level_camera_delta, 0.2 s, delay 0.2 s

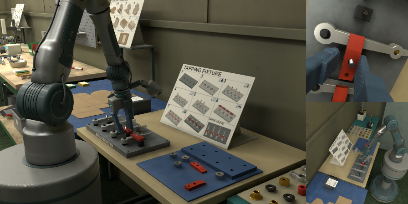R -111 507 1356, 12 99 8, 83 -14 53, 29. Base. Camera 560, -1 28 96, 100 3 0

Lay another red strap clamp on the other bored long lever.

R503481497500498500504 B500500500
